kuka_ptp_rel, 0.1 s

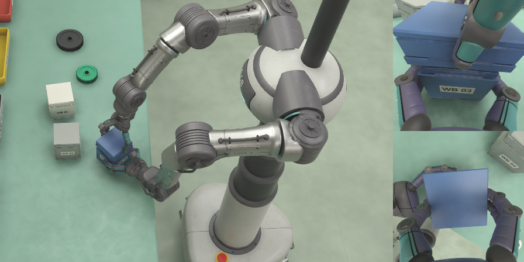R joints 110 -19 20 61 -14 -35 83, 428 29 83, 20 17 -97, 65 -76 0, 60, tips 0 -36 96, 8 35 97, -8 35 97. L joints 92 0 5 85 -50 63 92, 421 40 32, 63 -71 -31, -75 -66 0, 60, tips 0 36 96, 8 -36 97, -8 -36 97. Torso joints 355. Camera 460 884 1415, -15 -55 -82, -99 10 12

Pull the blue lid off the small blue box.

R: PTP_REL {A1 0.15, A2 0.05, A3 0.06, A4 -0.04, A5 0.05, A6 -0.19, A7 -0.06}
R: GRIP(44.3)
R: SET_index({index_x 0.0, index_y 1.0, index_z 0.0})
R: SET_middle({middle_x 0.0, middle_y 1.0, middle_z 0.0})
L: GRIP(45.2)
